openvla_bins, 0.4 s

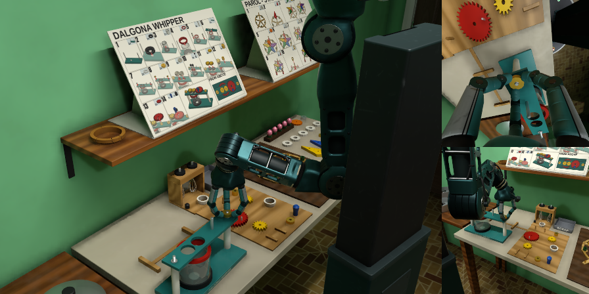R 19 179 1315, 0 89 45, 7 45 -89, 22, tips 0 -15 152, 17 10 152, -19 11 152. Base. Camera 1698, 0 -89 -45

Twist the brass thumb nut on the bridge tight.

129 128 127 128 179 154 12 128 130 127 126 127 127 130 126 127 128 128 128
